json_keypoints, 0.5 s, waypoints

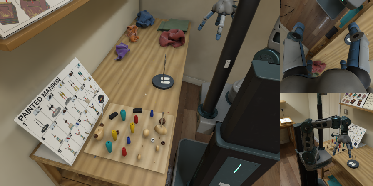R 362 165 340, 0 0 -100, 0 100 0, 160, tips 0 -93 158, 93 0 158, 0 93 158, -93 0 158. Base. Camera -670 307 758, 70 20 -68, 28 -96 0
{"arm": {"points": [361.7, 165.3, 459.8, 362.0, 75.0, 339.9, 362.0, 255.4, 339.7], "thumb": [0.0, -93.3, 157.6], "index": [93.1, 0.0, 157.6], "middle": [0.0, 93.1, 157.6], "ring": [-93.1, 0.0, 157.6]}, "base": [0.0, 0.0, 0.000]}

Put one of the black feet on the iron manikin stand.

{"arm": {"points": [331.5, 198.1, 449.8, 331.7, 110.0, 329.8, 331.7, 286.1, 329.7], "thumb": [0.0, -86.8, 157.1], "index": [88.2, 0.0, 157.7], "middle": [0.0, 88.2, 157.7], "ring": [-88.3, 0.0, 157.7]}, "base": [0.2, 0.0, -0.001]}
